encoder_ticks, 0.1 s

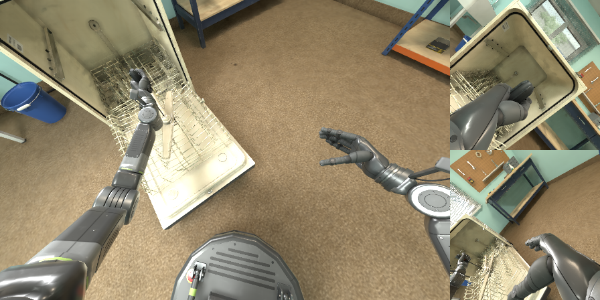R joints 24 44 -4 113 92 -36 37, 561 -192 375, 10 97 -23, 98 -14 -15, 96, tips 15 -12 123, 21 106 124, 4 106 125, -13 107 122, -28 104 102. L joints 56 28 -9 67 108 26 7, 802 470 403, 99 -15 5, -14 -99 -9, 0, tips 37 -76 93, 20 -41 68, 7 -38 66, -11 -39 62, -28 -33 56. Torso joints 6. Camera 327 17 801, 39 17 -91, 18 -98 -11
2318,2545,2006,3329,3098,1642,2469,96,15,-12,123,21,106,124,4,106,125,-13,107,122,-28,104,102,2680,2361,1949,2815,3280,2343,2123,0,37,-76,93,20,-41,68,7,-38,66,-11,-39,62,-28,-33,56,6

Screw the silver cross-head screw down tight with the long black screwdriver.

2319,2546,2005,3331,3096,1642,2473,96,15,-12,123,21,106,124,4,106,125,-13,107,122,-28,104,102,2661,2432,1909,2813,3108,2225,2393,0,33,-83,87,22,-41,60,7,-40,62,-11,-41,61,-28,-33,56,5
